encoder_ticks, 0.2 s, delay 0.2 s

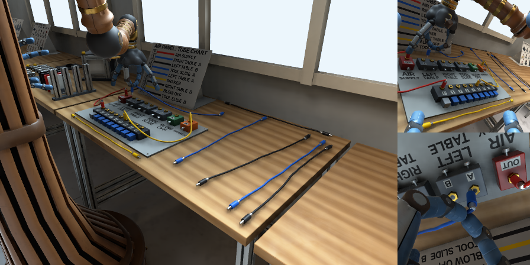R joints -32 15 -16 83 4 -98 21, 481 164 109, 0 0 -100, 89 46 -1, 0, tips 0 -9 165, 121 0 175, 0 9 167, -121 0 174. L joints 13 -56 33 98 126 -90 34, 123 298 244, 84 -55 2, -19 -26 95, 195, tips 0 110 179, 110 0 179, 0 -109 179, -109 0 179. Torso joints 622. Camera -220 -1006 505, 63 64 -44, 72 -70 0
1679,2223,1862,2989,2099,937,2291,0,0,-9,165,121,0,175,0,9,167,-121,0,174,2197,1413,2423,3162,3480,1027,2429,195,0,110,179,110,0,179,0,-109,179,-109,0,179,622

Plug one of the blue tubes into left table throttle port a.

1674,2233,1865,2971,2100,946,2318,0,0,-2,160,121,0,175,0,-1,160,-121,0,174,2197,1413,2423,3162,3480,1027,2429,195,0,110,179,110,0,179,0,-110,179,-110,0,179,622
